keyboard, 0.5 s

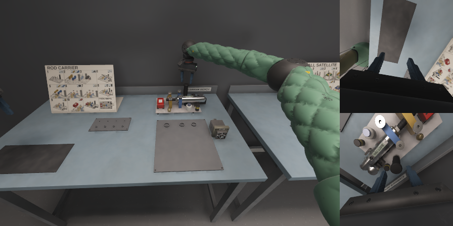R 115 385 847, 0 100 0, -89 0 46, 54. L -634 321 377, 0 100 0, -6 0 100, 62. Base. Head 0 38. Camera 536, 0 62 79, 100 0 0

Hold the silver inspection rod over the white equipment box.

R> d1 f65
